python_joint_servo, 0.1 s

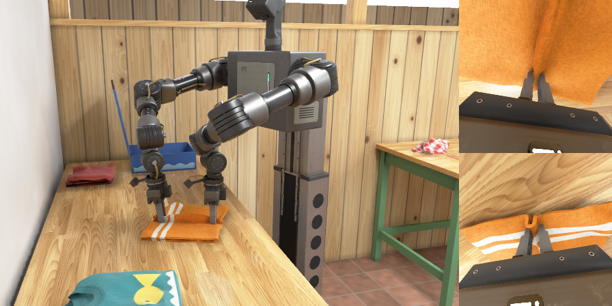R joints 80 3 -116 74 -59 4 24, 500 -39 20, -9 8 -99, -64 -77 0, 14. L joints 77 7 -117 110 -66 -22 -29, 362 73 20, 1 -1 -100, -64 -77 0, 10. Torso joints 810. Base. Camera 1099 1218 590, -56 -79 -24, -82 57 0
right.servo_j([1.393, 0.045, -2.028, 1.299, -1.027, 0.063, 0.411])
right.gripper.move(0.014)
left.servo_j([1.348, 0.116, -2.049, 1.911, -1.154, -0.378, -0.501])
left.gripper.move(0.010)
torso.move(0.810)
base.move(0.000, 0.000, 0.000)

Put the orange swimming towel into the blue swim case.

right.servo_j([1.389, 0.044, -2.032, 1.291, -1.024, 0.064, 0.405])
right.gripper.move(0.007)
left.servo_j([1.344, 0.114, -2.054, 1.905, -1.153, -0.380, -0.507])
left.gripper.move(0.005)
base.move(0.000, 0.000, -0.001)
